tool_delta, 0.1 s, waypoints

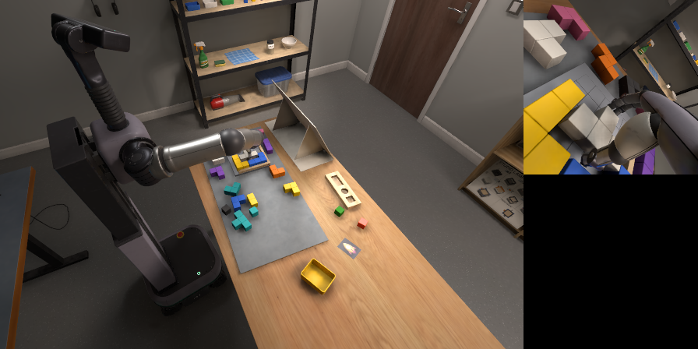R -82 952 956, 0 100 0, -36 0 93, 67, tips 13 -1 105, 20 79 105, 5 79 105, -8 34 52. Base. Camera 1820, -1 76 65, 100 1 0

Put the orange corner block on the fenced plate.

R500502492525500500499t500499500i500501500m500499500r500500503 B500500499
